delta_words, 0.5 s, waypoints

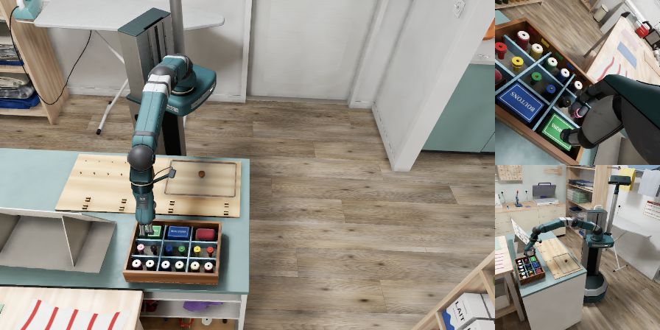R -251 1025 679, 1 99 16, -3 16 -99, 36, tips 15 21 124, 21 73 125, 4 73 125. Base. Camera 1133, 4 73 68, 100 -6 0

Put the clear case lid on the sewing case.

R right 8 up 1 away 68 tipnear 2 ccw 1 open 1t500499500i500501500m500502500 B500500500
